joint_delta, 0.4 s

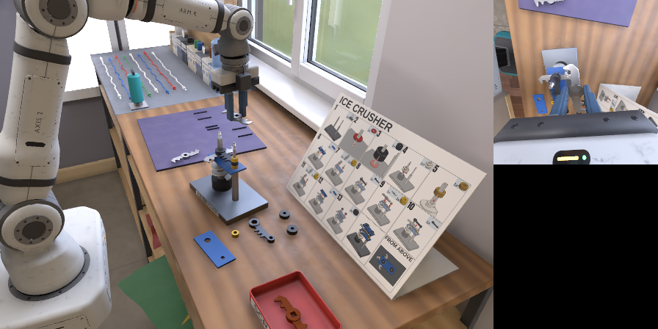R joints -16 16 92 0 71 -89, 550 144 228, 1 0 -100, 97 26 1, 27. Torso joints 405. Camera 266 -694 643, 29 79 -54, 94 -35 0

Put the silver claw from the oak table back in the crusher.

R500430606500468500474
